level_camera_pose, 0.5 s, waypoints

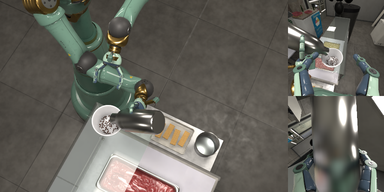R -19 1050 267, -15 -57 -81, -38 -72 58, 65, tips 0 -38 96, 0 38 97. L -109 1005 374, -24 44 -87, -96 0 26, 63, tips 0 37 96, 0 -37 96. Camera 1827, 0 95 32, 100 0 0
R495762317485443419462428558065t500500500i500500500 L473751344476544413404500526063t500500500i500500500

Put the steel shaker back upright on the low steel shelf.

R494763317485443419462428558051t500536492i500451482 L472751344476544413404500526063t500501500
